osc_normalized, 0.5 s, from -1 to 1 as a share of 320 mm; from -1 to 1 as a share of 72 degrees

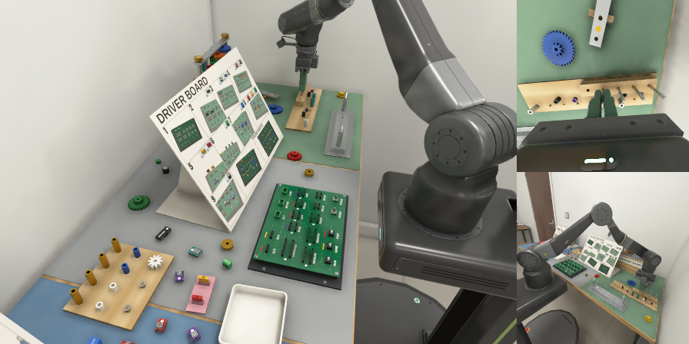R 442 -542 863, 0 0 -100, 0 -100 0, 5. Camera 305 602 1372, 20 -76 -62, -97 -26 1

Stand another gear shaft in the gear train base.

[-0.003, 0.003, 0.149, 0.000, 0.000, 0.000, 1.00]
